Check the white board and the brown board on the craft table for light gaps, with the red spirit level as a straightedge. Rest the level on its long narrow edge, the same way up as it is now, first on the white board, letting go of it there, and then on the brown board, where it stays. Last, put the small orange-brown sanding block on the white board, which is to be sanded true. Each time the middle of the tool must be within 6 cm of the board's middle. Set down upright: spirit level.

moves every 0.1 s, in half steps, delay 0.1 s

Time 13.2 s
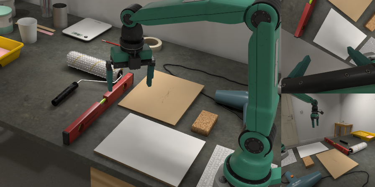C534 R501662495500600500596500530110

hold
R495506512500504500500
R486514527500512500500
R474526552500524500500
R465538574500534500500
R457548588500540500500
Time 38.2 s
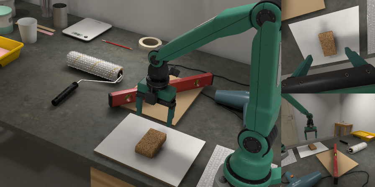C534 R522692495500600500588500452096

hold
hold
hold
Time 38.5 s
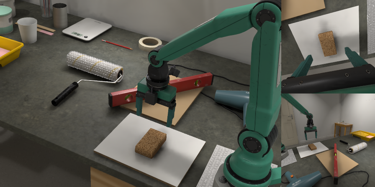C534 R522692495500600500588500452096

done
